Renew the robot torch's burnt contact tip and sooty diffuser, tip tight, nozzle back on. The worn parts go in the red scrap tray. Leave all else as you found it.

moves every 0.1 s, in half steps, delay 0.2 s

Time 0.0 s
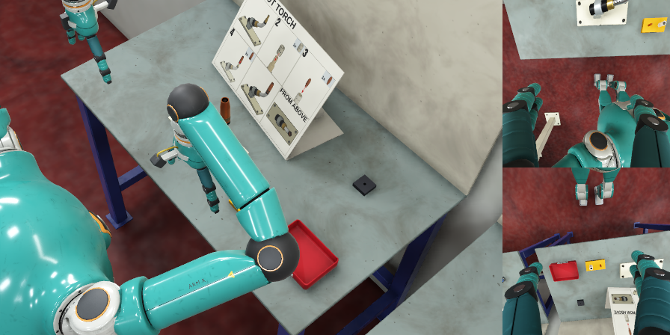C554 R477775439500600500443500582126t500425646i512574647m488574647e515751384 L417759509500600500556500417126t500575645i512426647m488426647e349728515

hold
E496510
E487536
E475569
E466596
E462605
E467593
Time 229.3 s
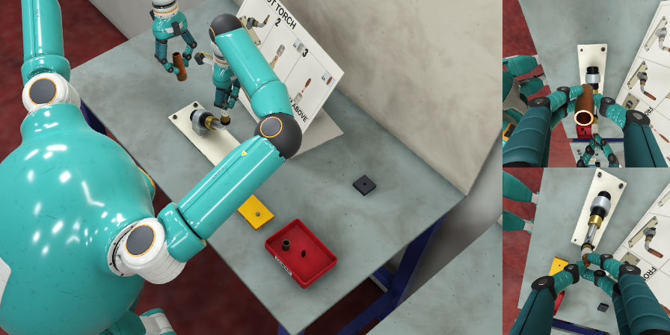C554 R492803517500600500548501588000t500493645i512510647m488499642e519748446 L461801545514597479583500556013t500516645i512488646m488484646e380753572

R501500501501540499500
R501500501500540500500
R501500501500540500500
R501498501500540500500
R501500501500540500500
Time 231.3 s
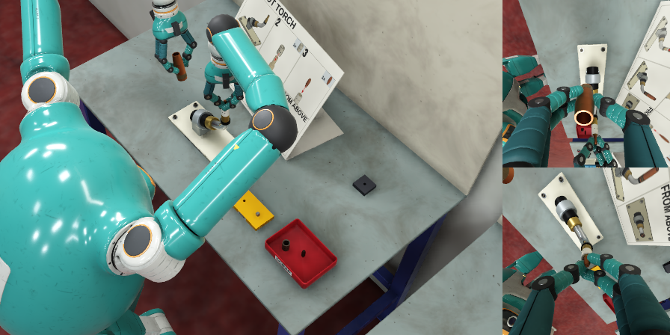C554 R491803516500600500599500511000t500493645i512510647m488499642e516742445 L461801545514597479583500556013t500516645i512488646m488484646e380753572

R503500500500528500500e491488497
R503500500500520500500 Le500500500
R503500500499516499500
R500502500500496500500 L503500500
hold
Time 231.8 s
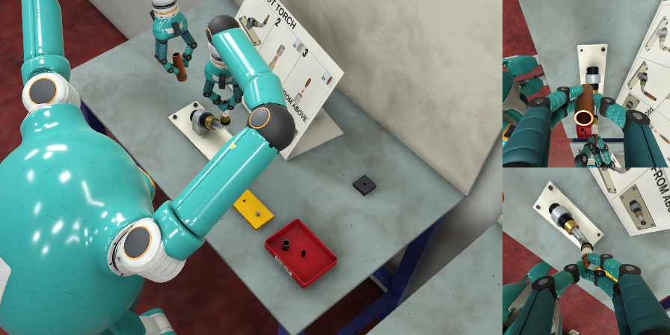C554 R491803516500600500599500489000t500493645i512509647m488499642e514739445 L461801546514597479583500556013t500516645i512488646m488484646e379753571

Rt500517491 L500500500
hold
hold
R500500500500504500500t500520489i500477488m500492496
R500500500500508500500t500521489
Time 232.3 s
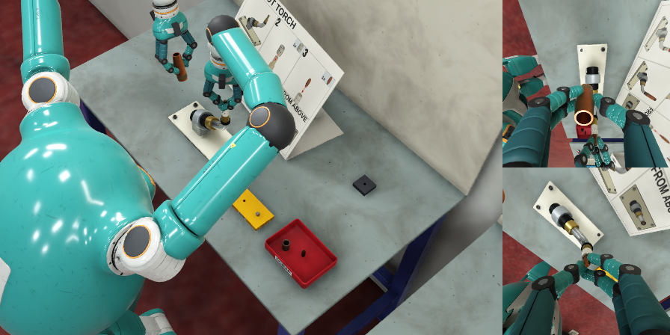C554 R491803516499600500600501492000t500493645i512510647m488499642e515740445 L461801545514597479583500556013t500516645i512488646m488484646e380753572

R500502500500510500500t500524486i500474486m500489494
R500502500500512500500t500527483i500471484m500487492
R500500500500512500500t500528481i500470482m500486491
R500500500499512501500
R500500500499510501500t500528482
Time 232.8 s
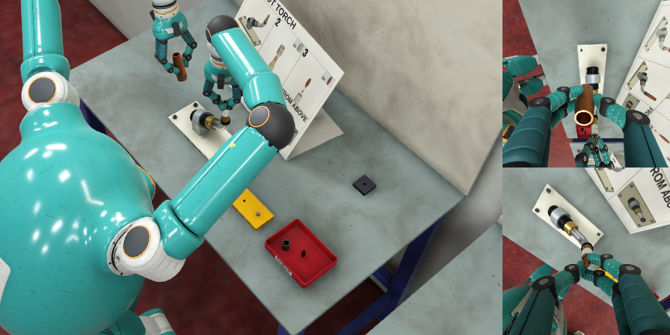C554 R491803516500600501599501484000t500494645i512510647m488497642e515739445 L461801545514597479583500556013t500516645i512488646m488484646e380753572

R500500500500508500500
hold
hold
R501500501499506501500
R500500500499510501500
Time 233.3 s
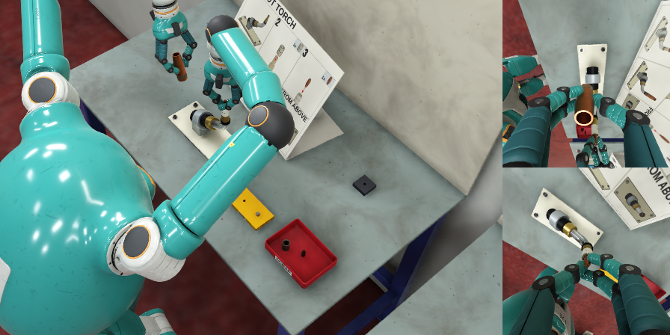C554 R491803516499600501598501478000t500494644i512510647m488497641e514739445 L461801545514597479583500556013t500516645i512488646m488484646e380753572

R500500500500512500500
R500500500500512500500
R500500500500512500500
R500500500500512500500
R500500500500512500500
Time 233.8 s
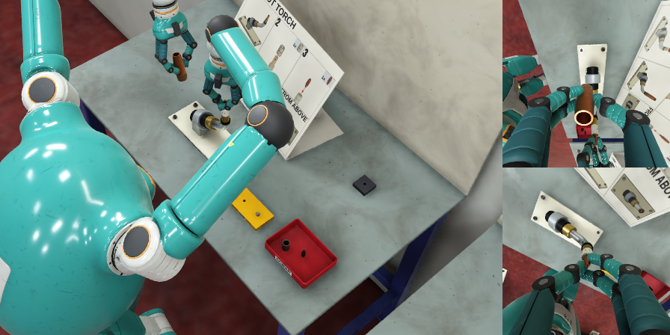C554 R491803516499600500596501471000t500494644i512510647m488497641e514738445 L461801545514597479583500556013t500516645i512488646m488484646e380753572

R500500503499510501500
R500498503
R500500503500502500500
hold
hold
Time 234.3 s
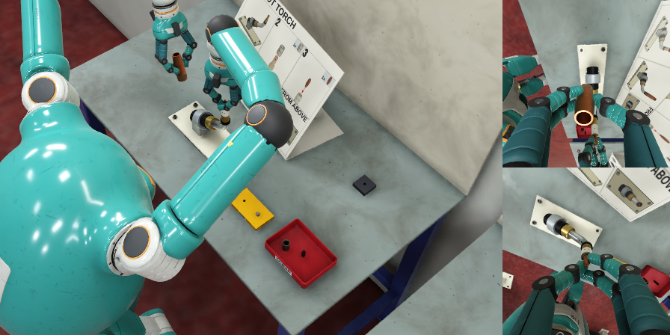C554 R491803515499600500593501464000t500494644i512510647m488497641e514738445 L461801545514597479583500556013t500516645i512488646m488484646e380753572

R500500503500504500500
R501500501500508500500
R500500503501510501500
R500500503501512501500
R500500503500512500500
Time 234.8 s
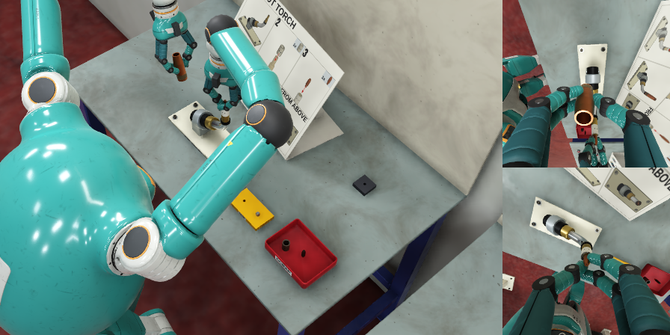C554 R490803515500600500592500460000t500494644i512510647m488497641e514738445 L461801545514597479583500556013t500516645i512488646m488484646e380753572

R500500503500512500500
R500500503500510500500
R500500503500508500500
Rt500526483i500469481m500487492
hold
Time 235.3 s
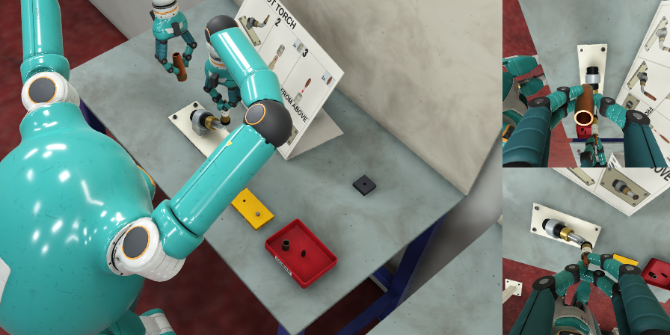C554 R490803515499600500587500451000t500494644i512510647m488497642e513737445 L461801545514597479583500556013t500516645i512488646m488484646e380753572

hold
R500500503500506500500
R500500503500510500500
R500500503500512500500
R502500504501512501500
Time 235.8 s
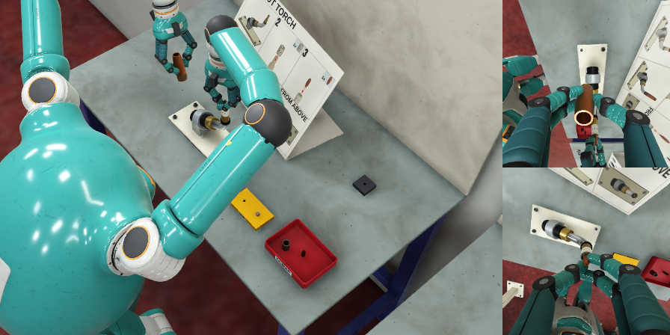C554 R490804515500600500585500448000t500494644i512509646m488497642e513737445 L461801545514597479583500556013t500516645i512488646m488484646e380753572

R500500506501510501500t500529480i500473485
R500500506500510500500
R500500506500510500500
R502500504500510500500
R502500504
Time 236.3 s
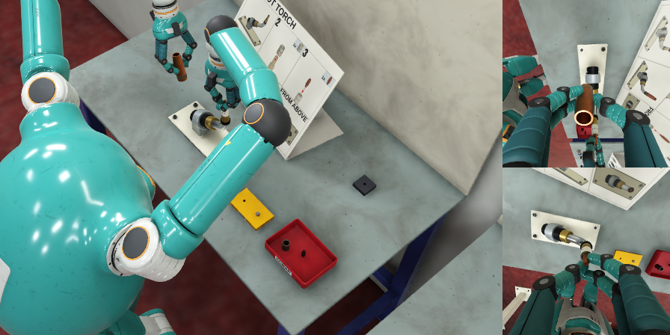C554 R490804515500600500580500440000t500495644i512510647m488497642e512737445 L461801545514597479583500556013t500516645i512488646m488484646e380753572

hold
hold
R501500501500500500500
hold
hold
hold
R500500500
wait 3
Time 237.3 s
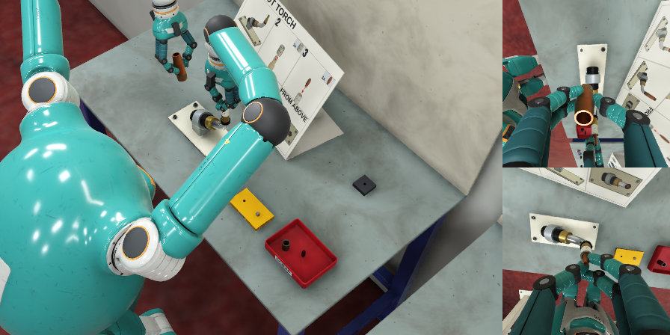C554 R490804515500600500578500437000t500496644i512510647m488497642e512736445 L461801545514597479583500556013t500516645i512488646m488484646e380753572

Rt500527481i500473485
Rt500517489i500481491m500496497
Rt500499498i500497497m500510503
Rt500487502i500506500m500518505
Rt500486502i500507500m500517505
Rt500486502i500508500m500513503
Rt500494501i500504500
Rt500499500i500501500
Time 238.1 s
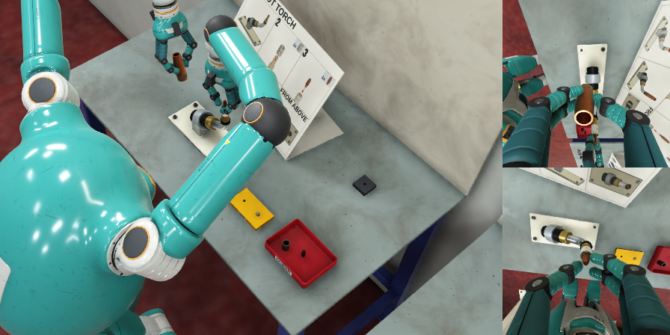C554 R490804515500600500578500437016t500482645i512516646m488515646e512736445 L461801546514597479583500556013t500516645i512488646m488484646e380753572

Rt500502500
hold
Li500521490m500528486
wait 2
R503500503501486501500
R504500504501470501500
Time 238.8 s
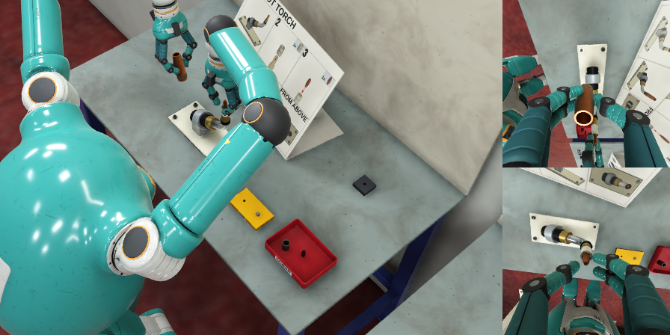C554 R490804515500600500578500437018t500482646i512517646m488517647e512736445 L461801545514597479583500556013t500516645i512488646m488484646e380753572

R504500501500452500500
R503500500500440500500
R503500500500434500500
R504498498501434499500e507510498
R504500498501434499500
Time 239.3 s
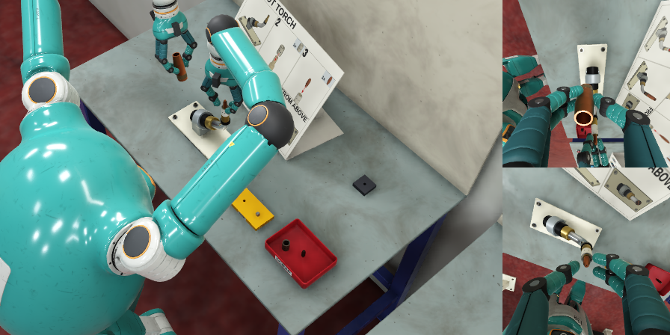C554 R491804516499600500596501472018t500482646i512517646m488517647e515741445 L461801545514597479583500556013t500516645i512488646m488484646e380753572

R503500500500436500500
R503498500500446500500
R503500500500460500500
R501500499500478500500
R500500500
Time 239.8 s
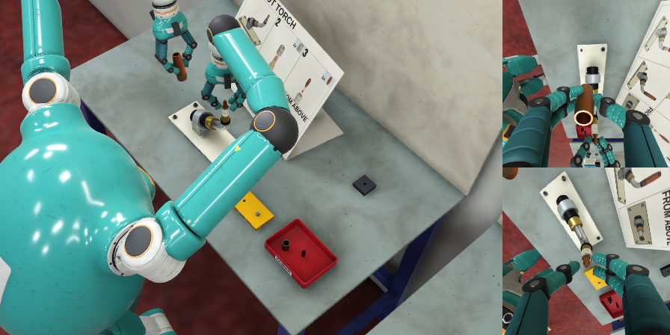C554 R492803516500600500596500526018t500482646i512517646m488517647e517744445 L461801545514597479583500556013t500516645i512488646m488484646e380753572

hold
hold
R500500503t500503499i500499500m500498500
R499500504t500512495i500492497m500491497
Rt500505500i500496500m500495500
Ri500497500m500496500
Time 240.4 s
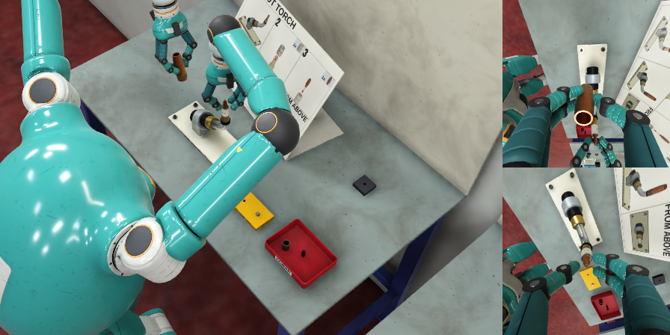C554 R492803516500600500595500532016t500483645i512517646m488516646e517744446 L461801545514597479583500556013t500516645i512488646m488484646e380753572

Rt500495502i500499501m500498501
Ri500497501m500496501
Ri500497501
Ri500496500m500495500
Ri500495500m500495500
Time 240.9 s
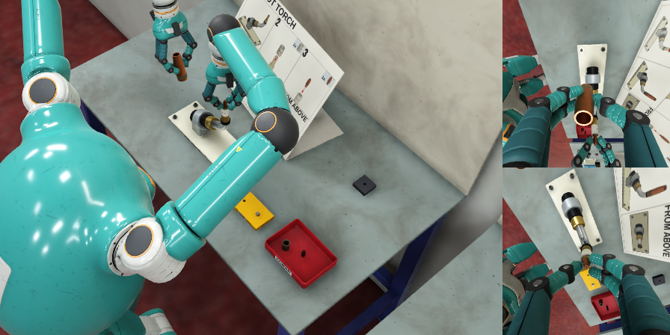C554 R492803516500600500595500532009t500485645i512511646m488510647e517744446 L461801545514597479583500556013t500516645i512488646m488484646e380753572

Ri500497500
Rt500512495i500491496m500492496
Rt500523489i500483491m500484491
Rt500531481i500475485m500478485
R500500500t500524485i500477487m500485490
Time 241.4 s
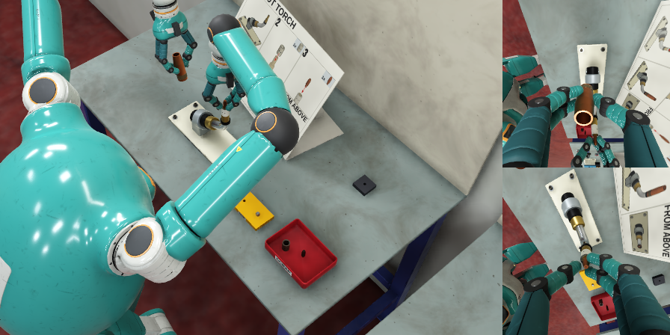C554 R492803516500600500595500532000t500488644i512508647m488502645e517744446 L461801546514597479583500556013t500516645i512488646m488484646e380753572

Rt500519490i500480490m500491495
Rt500515493i500482492m500494498
Rt500518491i500480490m500491496
Rt500522488i500478488m500488493
Rt500517491i500482491m500492495
Rt500517492m500493496
R501500499500502500500t500521489i500478489m500490494
R501500499500508500500t500524486i500476487m500487492e499492499
R500502500499514501500t500527483i500474485m500485490
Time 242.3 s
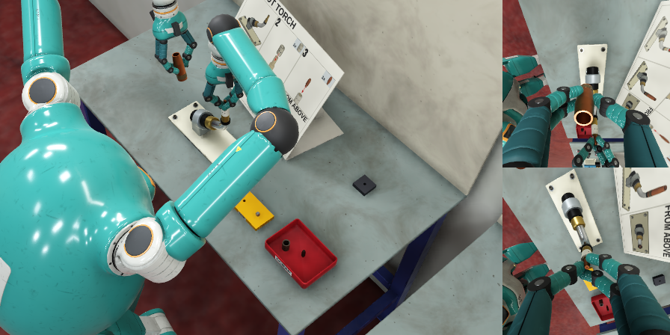C554 R491804516500600500595500532000t500491643i512508646m488496642e517744446 L461801545514597479583500556013t500516645i512488646m488484646e380753572

R501502499499518501500
R501500499500520500500i500473485
R501500499500518500500
R501500499500518500500
R501500499500520500500
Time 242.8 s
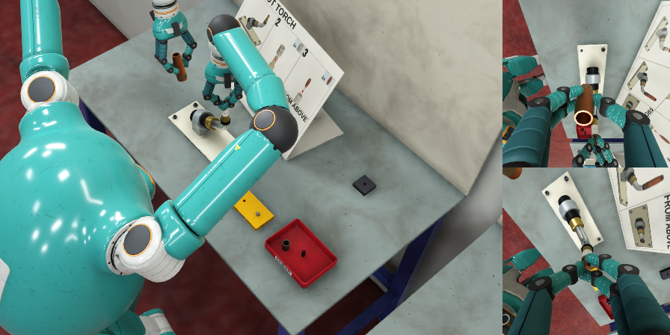C554 R491804516499600500598500518000t500492643i512507646m488495642e516743446 L461802546514597479583500556013t500516645i512488646m488484646e379752571

R501500499500520500500
R501500499500520500500
R500500497499520501500
R500500497497520500500
R500500497497518500500e492490500
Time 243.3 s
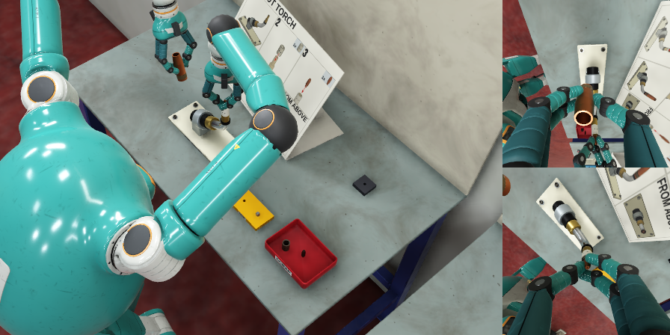C554 R491804516499600501600501501000t500492643i512507646m488495642e516742445 L461801546514597479583500556013t500516645i512488646m488484646e379752571

R500500497500518500500
R500500497500520500500
R500500497497520500500
R501500496497518500500
R501500496499512501500
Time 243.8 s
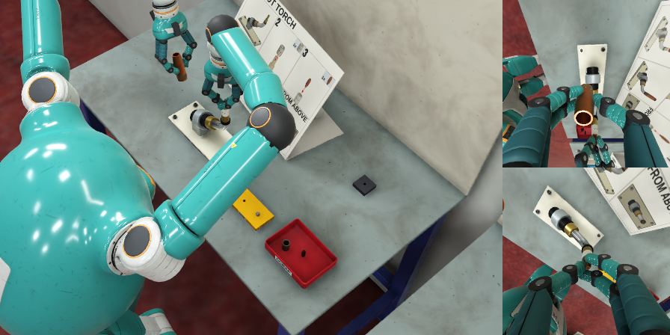C554 R491804517500600501599500484000t500492643i512506646m488495642e515740446 L461801546514597479583500556013t500516645i512488646m488484646e379753572

hold
hold
R500500494500506500500
R500500494500514500500
R500500494499516501500
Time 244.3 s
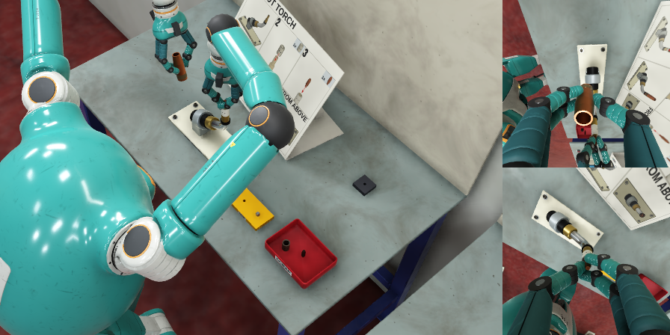C554 R491804517499600501597501476000t500492643i512506646m488495642e515740445 L461801546514597479583500556013t500516645i512488646m488484646e380753572

R500500494497516500500
R500500494497516500500
R500500494499518501500
R498500493499518501500
R498500493497516500500
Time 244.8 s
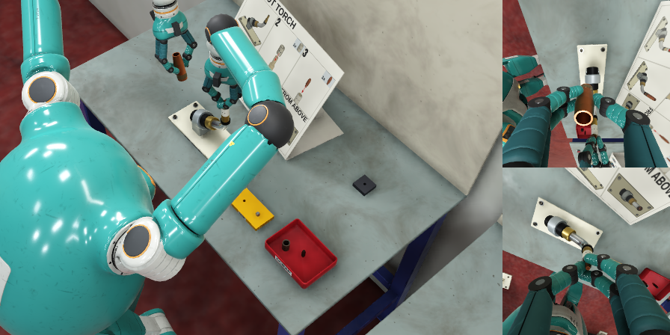C554 R491804517500600501593501463000t500492643i512505646m488495642e514739445 L461801546514597479583500556013t500516645i512488646m488484646e380753572

R498500493497516500500
R498500493499518501500
R498500493499516501500
R498500493499514501500
R498500493499510501500t500526483i500479487m500485491
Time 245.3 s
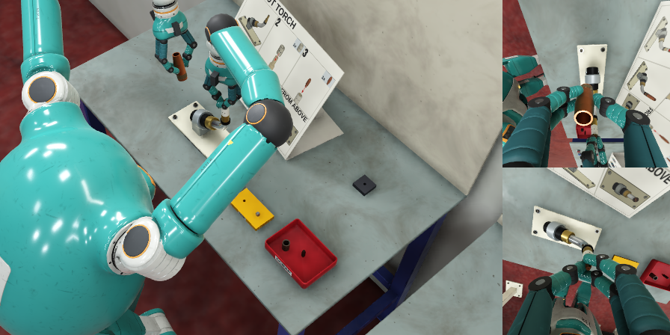C554 R491804517500600501586501449000t500492643i512503645m488495642e513738446 L461802546514597479583500556013t500516645i512488646m488484646e380753572

hold
hold
R500500497500500500500
hold
Rt500525484i500487492
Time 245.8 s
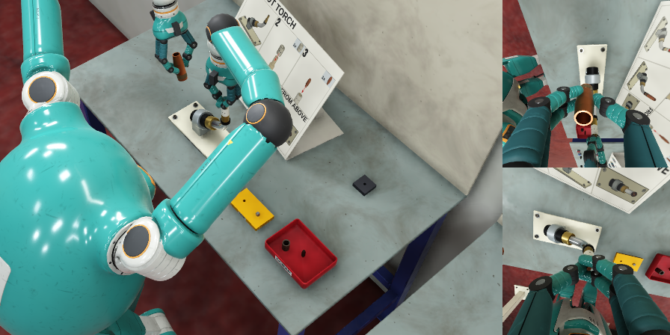C554 R490804517499600501583501444000t500493642i512497642m488495642e513739446 L461802546514597479583500556013t500516645i512488646m488484646e380753572

Ri500490494m500484490
R501500499500500500500
hold
hold
R503500497
hold
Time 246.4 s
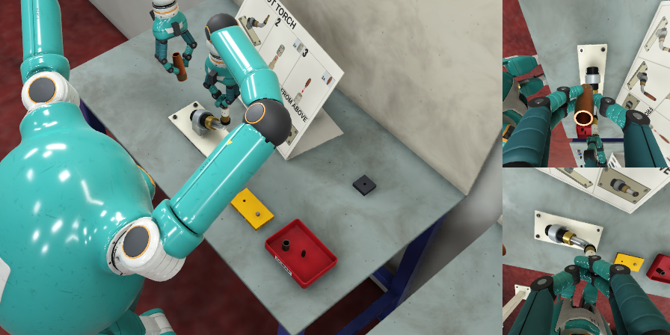C554 R490804518498600501583502444000t500496641i512491639m488494642e513739446 L461801546514597479583500556013t500516645i512488646m488484646e380753572

Rt500520488i500494497m500488493
Rt500505497i500508503m500503500
Rt500490503i500522506m500519504
Rt500485504m500521504
Ri500528507m500519504
Ri500529507
Ri500523504
Ri500506501
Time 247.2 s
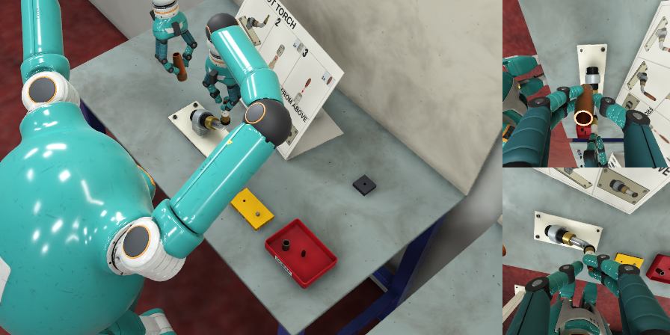C554 R490804517499600501583502444013t500483645i512512645m488515646e513739446 L462801546514597479583500556013t500516645i512488646m488484646e380753572

R500500497499492499500i500496500
R503498491499480499500i500492499
R504498490500462500500
R504500493500446500500
R504500498500438500500i500498500
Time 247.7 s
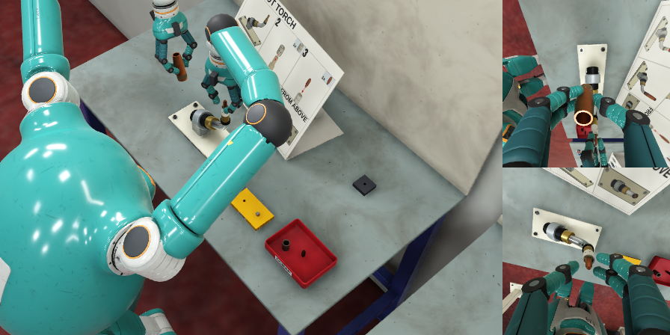C554 R491804516499600500588501453021t500481646i512521647m488517647e514739445 L461801546514597479583500556013t500516645i512488646m488484646e380753572

R501500501500438500500e506510503
R501500501500438500500
R503500500500436500500
R503502500500444500500
R501500501501456499500
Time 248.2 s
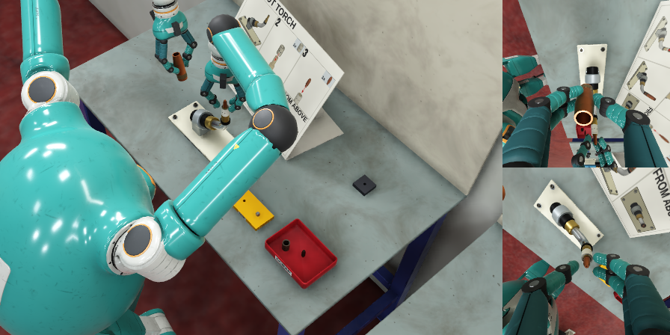C554 R491804516499600500600501508020t500481646i512518647m488518647e517743446 L461801546514597479583500556013t500516645i512488646m488484646e379752572

R500502500500474500500
R500500500500490500500
R500500500
hold
R500500500500500500500t500502500i500499500m500499500
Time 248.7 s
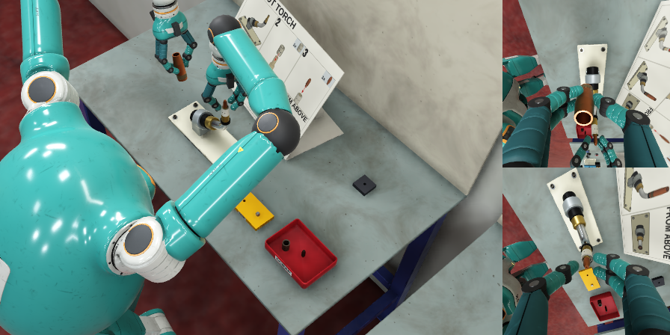C554 R492804516499600500594501535020t500481646i512518647m488518647e518745446 L461801545514597479583500556013t500516645i512488646m488484646e379752572

R501500499t500505498i500497499m500497499
R507502496t500516494i500488496m500488496
R507504496t500505500i500495500m500495500
Ri500497501m500497501
Rt500494502i500504502m500499502
Rm500497501
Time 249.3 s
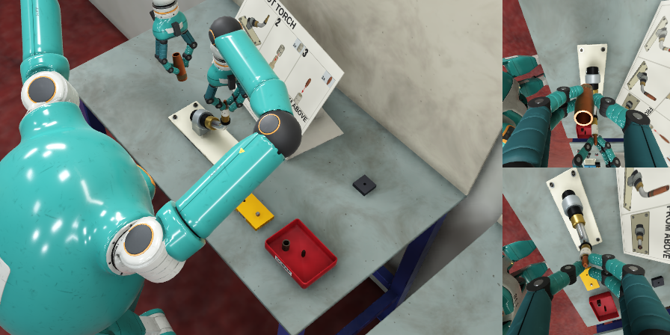C554 R492804516499600500594501535006t500488645i512512646m488511646e518745445 L461801545514597479583500556013t500516645i512488646m488484646e379752572

Rm500495500
Rm500495500
Rt500506498i500494498m500495498
Rt500519491i500484493m500487493
Rt500504500i500495500m500498500
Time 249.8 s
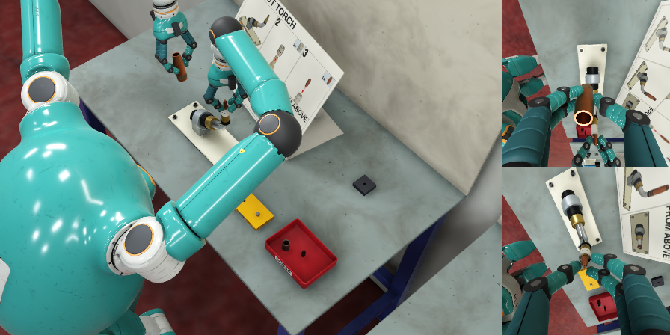C554 R492804516499600500594501535008t500485645i512514647m488506646e518745445 L461801545514597479583500556013t500516645i512488646m488484646e379752572

Rt500498501i500502501m500502501
Rt500509496i500492497m500495498
Rt500522487i500482491m500484491
Rt500528482i500477487m500479487
Rt500525484i500478488m500483490
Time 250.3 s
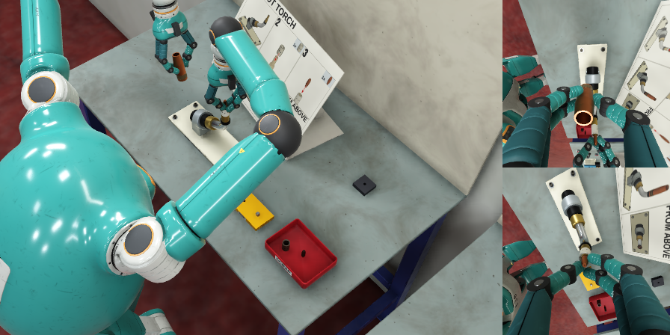C554 R492804515499600500594501535000t500491643i512509645m488499643e518745445 L461801545514597479583500556013t500516645i512488646m488484646e379752572

R501498501t500525484i500477487m500484490
Rt500525484i500478488
hold
hold
R499498501500508500500
R499498501500516500500
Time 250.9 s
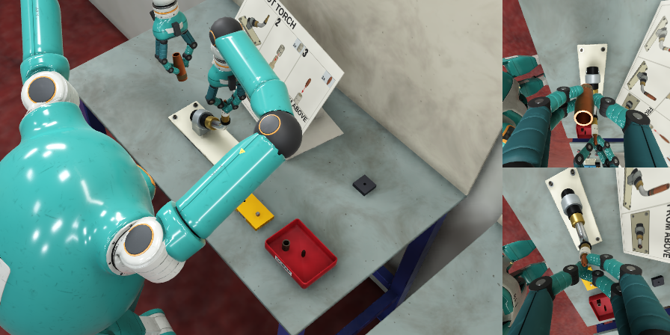C554 R493805515499600500594501535000t500494642i512508645m488496642e518745445 L461801545514597479583500556013t500516645i512488646m488484646e379752572

R497498503500518500500i500478489e494490497
R497496503501518501500
R497496503501520501500
R499496504500520500500
R499496504500520500500i500478488
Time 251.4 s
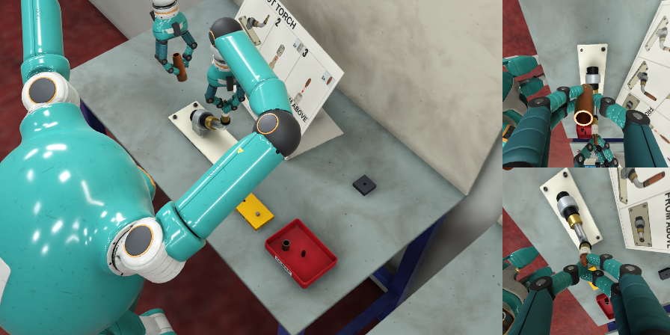C554 R492805515499600500598501520000t500494642i512508645m488496642e518744445 L462801545514597479583500556013t500516645i512488646m488484646e380753572

R499496504500520500500
R499496504500520500500
R499496504501520501500
R496496504501520501500m500484490
R496496504501518499500
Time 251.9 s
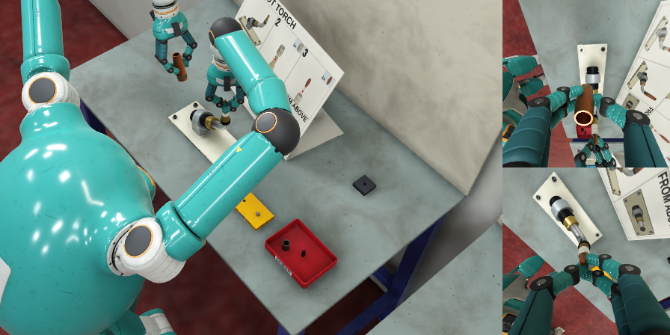C554 R493805515499600499600501502000t500496641i512506644m488497642e517743445 L462801545514597479583500556013t500516645i512488646m488484646e380753572

R495496506501510499500i500480489m500484490
R495496506501504501500
Rt500520487
hold
hold
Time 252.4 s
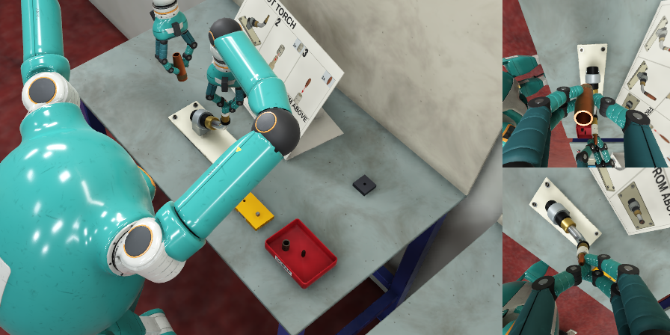C554 R493805514500600500600500493000t500499640i512505644m488496642e517743444 L462801545514597479583500556013t500516645i512488646m488484646e380753572

R497494503m500483490
R497494500
R496494499i500480489
R493494496m500485491
Rt500509494i500489494m500493496
Rt500492502i500504500m500511503
